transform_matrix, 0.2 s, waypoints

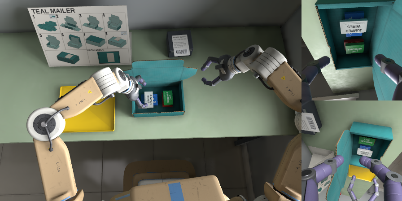R 533 -170 1054, 18 48 -86, -98 -1 -21, 25, tips 0 -21 146, 0 21 147. L 480 72 986, 9 -40 -91, 100 3 8, 76, tips 0 47 146, 0 -45 147. Base. Camera 158 55 1930, 30 -1 -96, -4 -100 0
right matrix: 0.106 -0.978 0.177 0.533 -0.879 -0.009 0.477 -0.170 -0.465 -0.207 -0.861 1.054; gripper: 0.025; thumb: 0.000 -0.021 0.146; index: 0.000 0.021 0.147
left matrix: 0.004 0.996 0.087 0.480 0.914 0.032 -0.405 0.072 -0.406 0.081 -0.910 0.986; gripper: 0.076; thumb: 0.000 0.047 0.146; index: 0.000 -0.045 0.147
base: 0.000 0.000 0.000

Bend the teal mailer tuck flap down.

right matrix: 0.106 -0.977 0.185 0.557 -0.880 -0.006 0.475 -0.170 -0.463 -0.213 -0.860 1.057; gripper: 0.026; thumb: 0.000 -0.022 0.145
left matrix: 0.010 0.991 0.131 0.475 0.924 0.041 -0.381 0.071 -0.383 0.125 -0.915 1.015; gripper: 0.069; thumb: 0.000 0.044 0.146; index: 0.000 -0.041 0.147
